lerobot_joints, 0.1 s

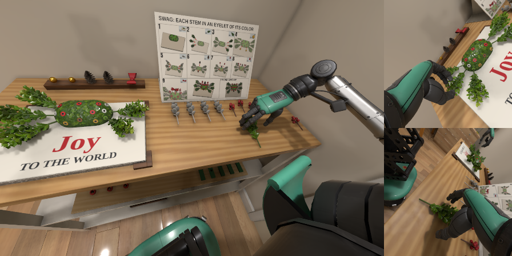R joints 131 118 -106 112 118 -90 -77, 333 -445 839, 4 0 -100, 27 96 1, 85, tips 15 -3 124, 24 97 126, 6 97 126, -10 40 66, -21 39 59. L joints 113 68 -87 101 100 -57 -8, 594 234 922, 7 -5 -100, -76 65 -9, 22, tips 15 -28 124, 24 -65 126, 6 -65 125, -10 -40 66, -22 -39 60. Torso joints 133. Base. Head -30 36. Camera 194 -44 1161, 51 -40 -76, -48 -87 14
{"right_j1.pos": 131.4, "right_j2.pos": 117.9, "right_j3.pos": -106.2, "right_j4.pos": 112.1, "right_j5.pos": 118.1, "right_j6.pos": -89.9, "right_j7.pos": -76.9, "right_grip.pos": 89, "right_thumb_x.pos": 15.3, "right_thumb_y.pos": -3.3, "right_thumb_z.pos": 124.1, "right_index_x.pos": 23.6, "right_index_y.pos": 97.3, "right_index_z.pos": 125.7, "right_middle_x.pos": 5.8, "right_middle_y.pos": 96.8, "right_middle_z.pos": 125.8, "right_ring_x.pos": -9.9, "right_ring_y.pos": 40.1, "right_ring_z.pos": 66.0, "right_little_x.pos": -21.5, "right_little_y.pos": 39.3, "right_little_z.pos": 59.3, "left_j1.pos": 113.1, "left_j2.pos": 67.6, "left_j3.pos": -86.8, "left_j4.pos": 101.2, "left_j5.pos": 99.6, "left_j6.pos": -57.3, "left_j7.pos": -7.9, "left_grip.pos": 23, "left_thumb_x.pos": 15.1, "left_thumb_y.pos": -28.2, "left_thumb_z.pos": 124.0, "left_index_x.pos": 24.0, "left_index_y.pos": -65.2, "left_index_z.pos": 125.5, "left_middle_x.pos": 6.2, "left_middle_y.pos": -65.2, "left_middle_z.pos": 125.3, "left_ring_x.pos": -10.0, "left_ring_y.pos": -40.2, "left_ring_z.pos": 65.8, "left_little_x.pos": -21.7, "left_little_y.pos": -39.2, "left_little_z.pos": 59.5, "t1.pos": 132.5, "forward.pos": 0.0, "left.pos": 0.0, "turn_left.pos": 0.0, "pan.pos": -30.0, "tilt.pos": 36.1}

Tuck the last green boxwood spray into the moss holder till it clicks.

{"right_j1.pos": 131.4, "right_j2.pos": 118.3, "right_j3.pos": -108.2, "right_j4.pos": 111.7, "right_j5.pos": 117.3, "right_j6.pos": -88.5, "right_j7.pos": -78.4, "right_grip.pos": 89, "right_thumb_x.pos": 15.4, "right_thumb_y.pos": -2.7, "right_thumb_z.pos": 124.9, "right_index_x.pos": 23.6, "right_index_y.pos": 96.7, "right_index_z.pos": 125.7, "right_middle_x.pos": 6.3, "right_middle_y.pos": 96.5, "right_middle_z.pos": 125.8, "right_ring_x.pos": -9.9, "right_ring_y.pos": 40.1, "right_ring_z.pos": 66.2, "right_little_x.pos": -20.9, "right_little_y.pos": 38.8, "right_little_z.pos": 59.7, "left_j1.pos": 113.3, "left_j2.pos": 67.4, "left_j3.pos": -86.8, "left_j4.pos": 101.1, "left_j5.pos": 99.6, "left_j6.pos": -57.5, "left_j7.pos": -7.7, "left_grip.pos": 23, "left_thumb_x.pos": 15.2, "left_thumb_y.pos": -28.0, "left_thumb_z.pos": 124.1, "left_index_x.pos": 23.6, "left_index_y.pos": -65.8, "left_index_z.pos": 125.2, "left_middle_x.pos": 6.2, "left_middle_y.pos": -65.5, "left_middle_z.pos": 125.1, "left_ring_x.pos": -10.0, "left_ring_y.pos": -40.2, "left_ring_z.pos": 66.2, "left_little_x.pos": -21.3, "left_little_y.pos": -39.2, "left_little_z.pos": 59.9, "t1.pos": 131.5, "forward.pos": 0.0, "left.pos": -0.1, "turn_left.pos": 0.0, "pan.pos": -29.9, "tilt.pos": 36.0}
